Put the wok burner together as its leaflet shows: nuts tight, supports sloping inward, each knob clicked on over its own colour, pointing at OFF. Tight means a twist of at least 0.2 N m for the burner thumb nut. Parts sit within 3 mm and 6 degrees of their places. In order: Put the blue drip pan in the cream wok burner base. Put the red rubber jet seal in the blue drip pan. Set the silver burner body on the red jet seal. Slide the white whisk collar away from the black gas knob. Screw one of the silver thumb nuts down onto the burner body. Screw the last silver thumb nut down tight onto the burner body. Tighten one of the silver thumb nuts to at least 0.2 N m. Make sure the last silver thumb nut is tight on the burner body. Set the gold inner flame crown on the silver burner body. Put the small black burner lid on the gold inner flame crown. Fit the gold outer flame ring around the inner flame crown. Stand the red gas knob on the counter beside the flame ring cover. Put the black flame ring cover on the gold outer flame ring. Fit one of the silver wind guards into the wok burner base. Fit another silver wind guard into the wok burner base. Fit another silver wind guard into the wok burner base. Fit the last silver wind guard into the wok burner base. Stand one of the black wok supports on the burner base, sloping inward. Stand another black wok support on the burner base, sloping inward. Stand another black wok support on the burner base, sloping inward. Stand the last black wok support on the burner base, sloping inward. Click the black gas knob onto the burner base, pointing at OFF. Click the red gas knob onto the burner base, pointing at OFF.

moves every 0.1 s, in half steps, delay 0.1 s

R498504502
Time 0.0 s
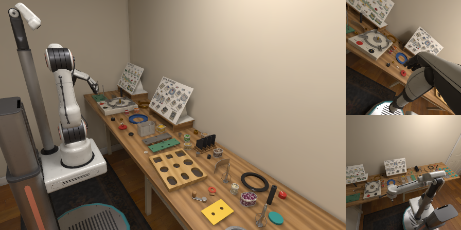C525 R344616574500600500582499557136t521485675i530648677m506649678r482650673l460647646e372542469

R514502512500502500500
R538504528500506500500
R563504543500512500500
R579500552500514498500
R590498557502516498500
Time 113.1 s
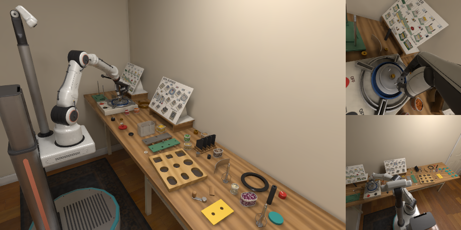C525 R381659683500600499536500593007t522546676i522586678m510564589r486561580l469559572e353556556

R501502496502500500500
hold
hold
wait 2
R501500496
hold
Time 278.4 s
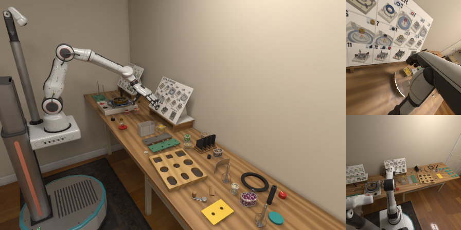C525 R450649606500600500598500482136t522465664i530667664m506668666r482668661l460665632e331548563

hold
hold
hold
R496504499
hold
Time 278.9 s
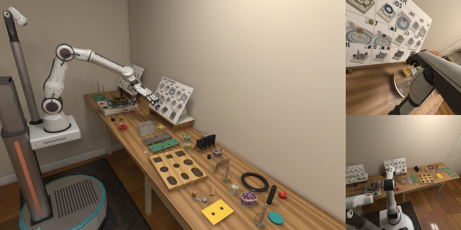C525 R450649606501600500598499482136t522465663i530667664m506668666r482669661l460665632e330548563

R498502500
hold
hold
hold
B500498500
B500494500
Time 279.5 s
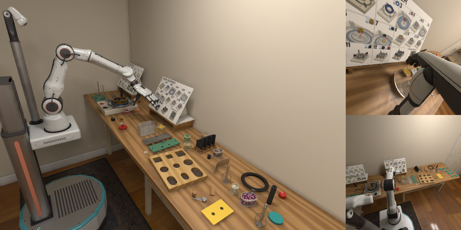C525 R450650606501600500598499482136t522465663i530667664m506668666r482668661l460665632e331548563

B501489500
B501485500
B501480500
B501476500
R499502496 B501471500
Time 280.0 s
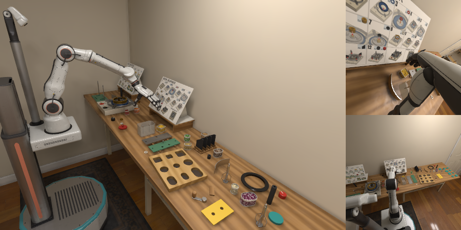C525 R454649601501600500598499482136t522465663i530667664m506668666r482668661l460665632e334548558

B501467500
B502463500
B502459500
B502455500
B502451500
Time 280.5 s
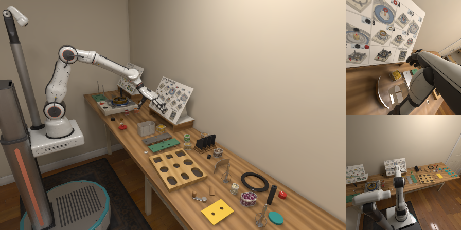C525 R465649586501600500598499482136t522465663i530667664m506668666r482668661l460665632e345548543

B502448499
B502446499
B503442500
B503439500
B503437500
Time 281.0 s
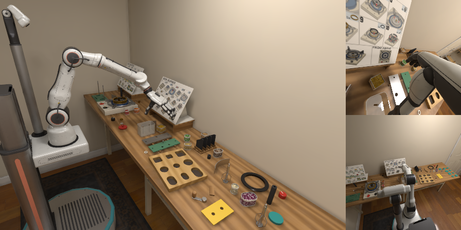C525 R483649563501600500598499482136t522465663i530667664m506668666r482668661l460665632e363548520

B503435500
B503431500
B503429500
B503429500
B503427498
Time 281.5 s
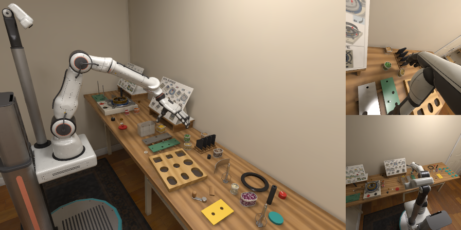C525 R508651531500600500598500482136t522465663i530667664m506668666r483669661l460665632e385548492

B503428500
B503426500
B503426500
B504425500
B504425500
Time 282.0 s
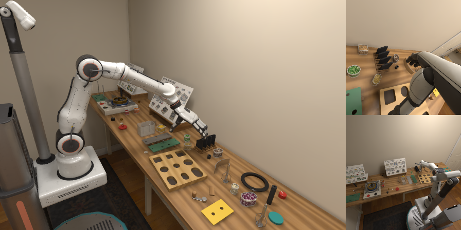C525 R530650501501600500598499482136t521465663i530667664m506668666r482668661l460665632e408548460

B503426500
B503427500
B503428499
B503429499
B504431500
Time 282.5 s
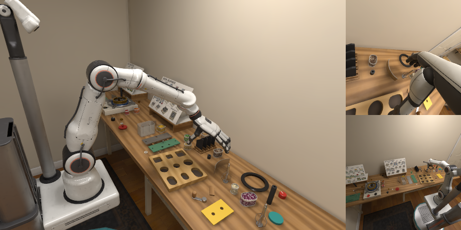C525 R557650467501600499598499481136t521465663i530667664m506668666r482669661l460665632e438548421

B503434500
B502434499
B503436500
B503439500
B503442500
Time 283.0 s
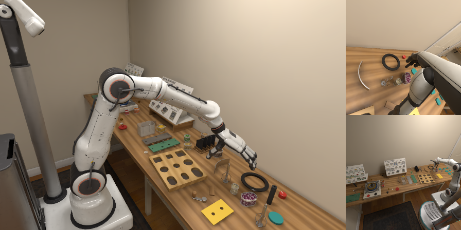C525 R577650439500600500598500481136t522465663i530667664m506668666r482668661l460665632e457548397

B502445500
B502449500
B502452500
B502456500
B502459500
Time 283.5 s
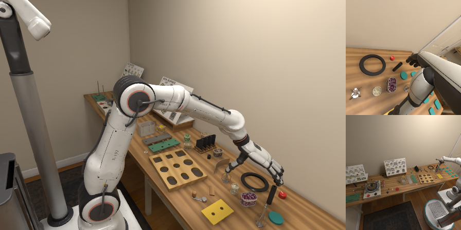C525 R595650416500600500598500481136t522465663i530667664m506668666r482668661l460665632e474548374

B502463500
B502468500
B501472500
B501476500
B501481500
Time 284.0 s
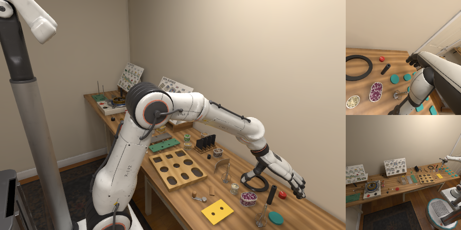C525 R606650400500600500598500481136t522465663i530667664m506668666r482668661l460665632e486548359

B501485500
B500490500
B500494500
hold
hold
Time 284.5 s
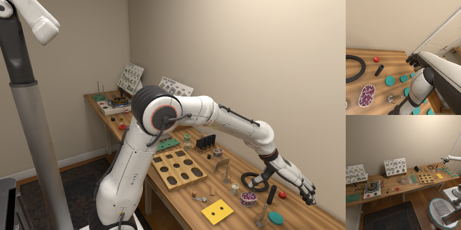C525 R611650394500600500598500481136t522465663i530667664m506668666r482668661l460665632e490548353

hold
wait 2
Rt500501500i500499501m500499500
Rt500504503i498496504m499483504r500490503l501498501
Rt503509507i495488509m500430492r499447504l502474515
Rt500514510i493487509m502408463r501402473l506424513
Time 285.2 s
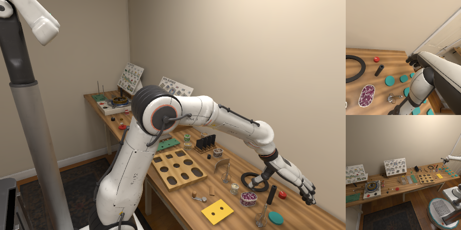C525 R611650395501600500598499481136t521467664i529666666m506662667r482666662l460664633e490548353

Rt499515509i494484508m503427445r503411440l509400474
Rt503509505i497491504m503468456r507453440l509428437
Rt500505502r502489468l506475446
Rm501497490l501498479
Rr500500492l501500493
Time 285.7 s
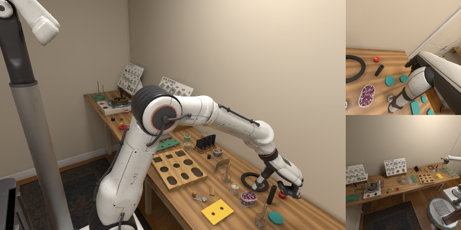C525 R611650395501600500598499481100t524484675i522647677m509563611r486557602l469555592e490548353

R507498507t499507501i500495501l501500495
R526498522t500512501i500489501m500500499
R548498540t500512501i500490500
R565500555500498500500t500512500i500492499
R575500565t500512500i500492499
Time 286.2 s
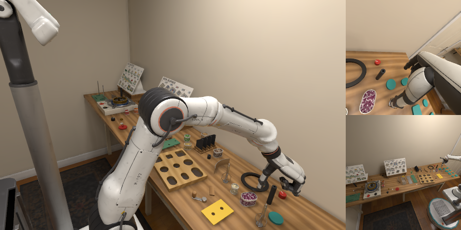C525 R616650399500600500598500481080t522496677i522634679m509562606r486557594l470556585e496551356

R575502565t500511500i500488500
R575502565t500512500i500488500
R573506564502498498500t500511500i500487500
R566520559t500510500i500488500
R556546549t500509500i500488500
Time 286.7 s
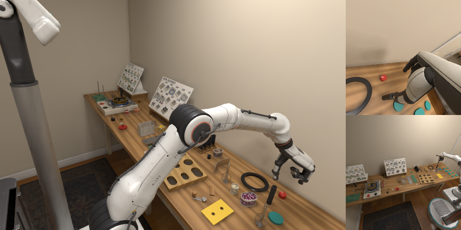C525 R637651417499600499598501483053t522515677i522617678m509562606r486557594l470556585e515566368

R539568533t500509500i500495500
R519578517t500498500i500499500
R505572505t500505499i500491499m500500498r500501499l500500499
R500558500t499501500i499498500m499500500r500501500l501500500
R498536498t500505500i500497500l501500500
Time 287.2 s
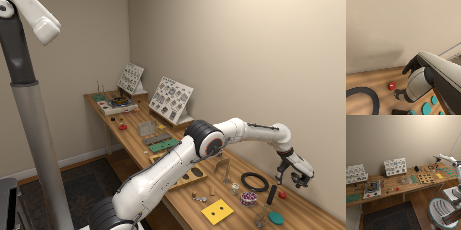C525 R646668425499600499599501483039t522523677i522605678m509562605r486557593l470556584e526581375

R498518498t500502500i500503500m500500501r500500501
hold
hold
hold
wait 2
R499494496
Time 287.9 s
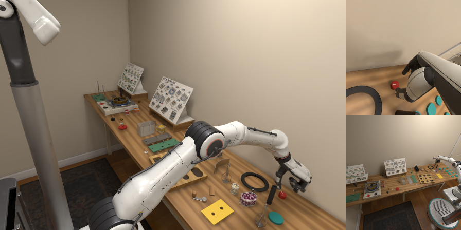C525 R646674426500600500599500483034t521528676i522605678m509561605r486557594l470556585e526582376

hold
hold
hold
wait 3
R492514501
R488532502
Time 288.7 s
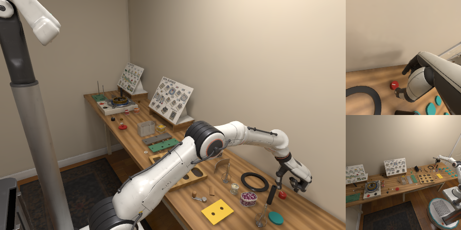C525 R647673425501600500599500483034t521528676i522605678m509561605r486557594l470556585e526581376

R489540504
R492534501
R496528501
R498524500
R500512500
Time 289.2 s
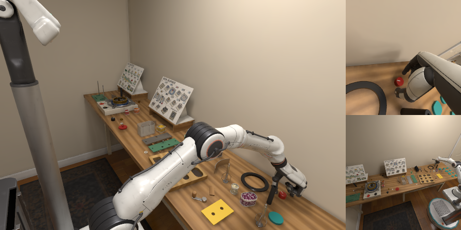C525 R645682426500600500599500483034t521528676i522605678m509561605r486557594l470556585e527583377

hold
R498496498
R498498498
Rt500502500i500499500
Rt500505500i500496500
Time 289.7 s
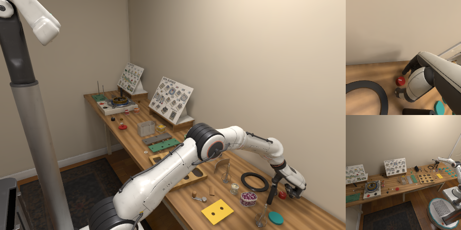C525 R645684426500600500599500483034t521528676i522605678m509561605r486557594l470556585e527584377

hold
Rt500504500i500496500
Rt500503500i500496500
Rt500503500
Rt499503500i499496500
Rt499503500i499496500
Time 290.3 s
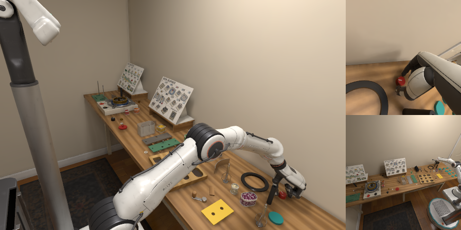C525 R645684426500600500599500483024t522535676i522599678m509561605r486557594l470556585e527584377

Rt500504500
Rt500504500i500496500
Rt500504500i500495500
Rt500504500
Rt500504500i500499500
Rt500503499i500496499m500500499r500500499l500500499
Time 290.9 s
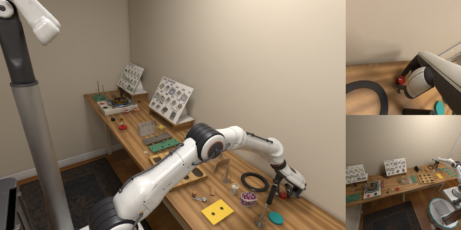C525 R645684426500600500599500483015t521541677i522594678m509561605r486557594l470556585e527584377

Rt501508498i501490498m500500496r500500496l500500497
Rt501512496i502486496m500499495l500500496
Rt501512497m500500495r500500496l501501496
Rt501513497i502487497m500500495r500500496l501501496
Rt501514497m500500496r500500496
Rm500500496r500501496l500501497
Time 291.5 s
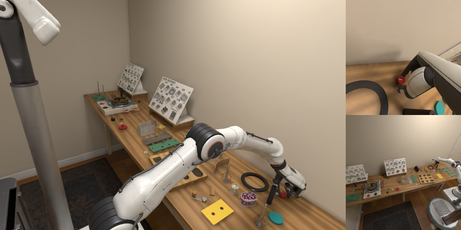C525 R645684426500600500599500483014t521542676i522591678m509561599r486557588l470557579e527584377

Rt501513497m500500496r500501496l500501497
R498494498m500500496r499501496l500501497
R498472500m500500496r499501496l500501497
R498446500
R500422500m500502498r500502498l500501498
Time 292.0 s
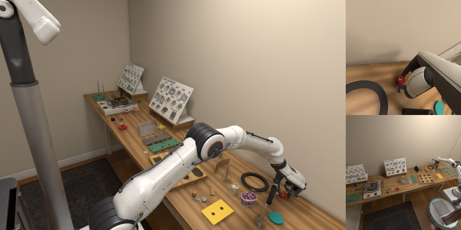C525 R645682426500600500599500483013t521542676i522592678m509561592r486558582l469558574e527583377

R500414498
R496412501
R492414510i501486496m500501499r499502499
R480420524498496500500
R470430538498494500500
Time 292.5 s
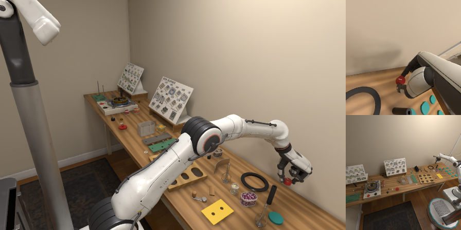C525 R644660428501600500599499483014t521542676i522592678m509564590r486560580l469559572e523577375

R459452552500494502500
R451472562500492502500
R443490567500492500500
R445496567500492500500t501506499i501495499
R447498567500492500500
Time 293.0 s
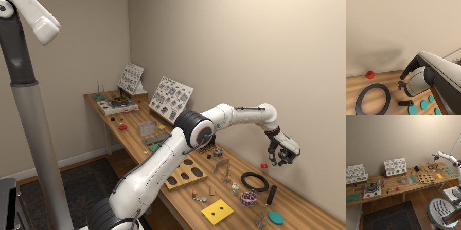C525 R633649442501600500599499489000t522554674i523579675m509564589r485561579l469559572e516573379

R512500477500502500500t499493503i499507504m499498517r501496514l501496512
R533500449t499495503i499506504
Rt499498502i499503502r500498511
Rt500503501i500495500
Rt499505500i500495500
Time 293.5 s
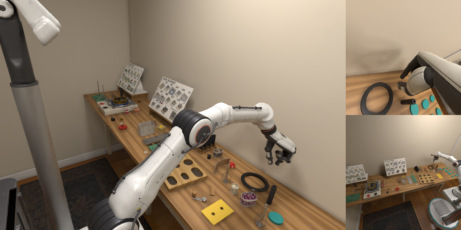C525 R632649444501600500600499490001t522551676i523584678m509562605r486557593l470555584e516573379

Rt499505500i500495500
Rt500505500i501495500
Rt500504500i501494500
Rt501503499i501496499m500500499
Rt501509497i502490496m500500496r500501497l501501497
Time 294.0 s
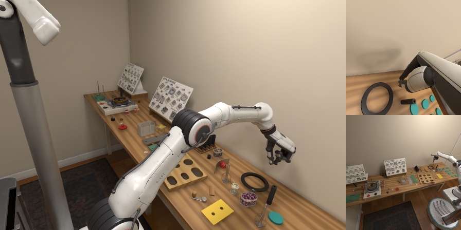C525 R632649444501600500599499490000t521557677i523577679m509562606r486557594l469555584e516573379

R494498501t501512496i502488496m500499496r500500497
R476500513500498500500t501507498i501493498l501500498
R456500528500496500500t500499499i499501499m500500502r500500501l500499501
R439498542500494500500t500494500i499506500m500501504r500500503l500500503
R430498548500492500500t500494500i499506500l500500503
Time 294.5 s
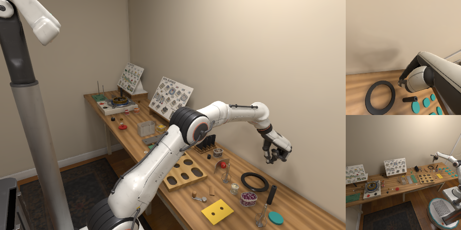C525 R627650447501600500600499491000t521558676i524575678m509561602r486557591l470556582e513571380

R424498549500492500500t500495501
R424498549500492500500
R426498548500492502500
R426500548500492502500i500501500
R426498548500492502500
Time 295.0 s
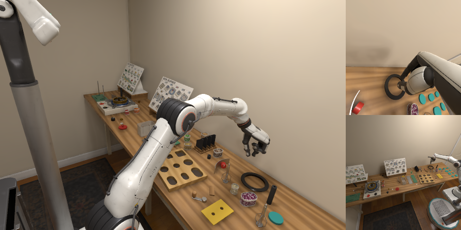C525 R607650461501600500600499499000t521551677i523581678m509562606r486557594l470556585e503565382

R423498547500492502500
R427506544500492502500
R434518541500494502500
R451540531500496502500
R467558520500496500500
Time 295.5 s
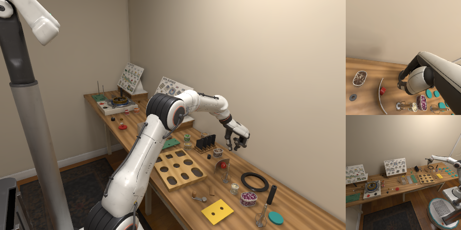C525 R588651474501600500600499505000t521551677i523581678m509562606r486557594l470556585e495563385

R483564507
R492558499
R499550496
R501542496
R500522498
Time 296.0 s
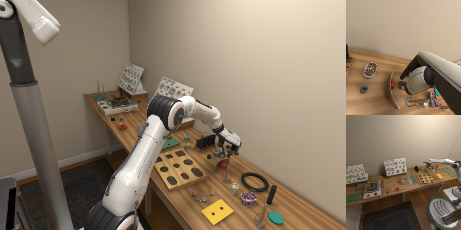C525 R583668477501600500600499507000t521551677i523581678m509562606r486557594l470556585e496566389

hold
R499496496
hold
hold
hold
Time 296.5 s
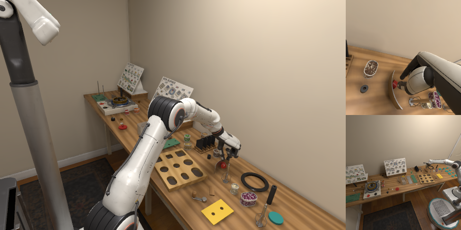C525 R583671477501600500600499507000t521551677i523581678m509562606r486557594l470556585e496567390

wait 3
R498512498500500502500
R496524499
R495526497
R495520497500498500500
R497516496
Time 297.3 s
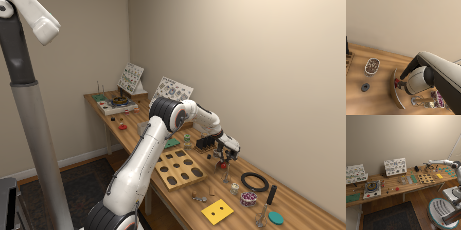C525 R582675477500600500600500507000t521551677i523581678m509562606r486557594l470556585e497568391

R499512496
hold
R500500498
hold
hold
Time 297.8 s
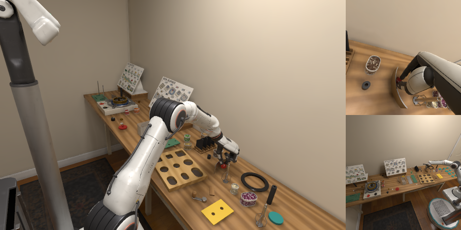C525 R582678477500600500600500508000t521551677i523581678m509562606r486557594l470556585e497569391

hold
hold
R500500498
Rt500500499
R499500496
R499500496
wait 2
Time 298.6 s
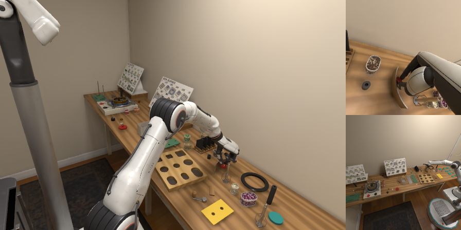C525 R582678477500600500600500508000t521551676i523581678m509562606r486557594l470556585e498569391

R500500498t500503499i500496499m500500498r500500498l500500499
Rt501505499i501494498m500499495r500500496l501500496
R502500498r500500496
R504500497t501505499m500500495r500500496l501501496
R507500497t500505499i500496499m500500495r500500496l501501496
R513500495r500500496
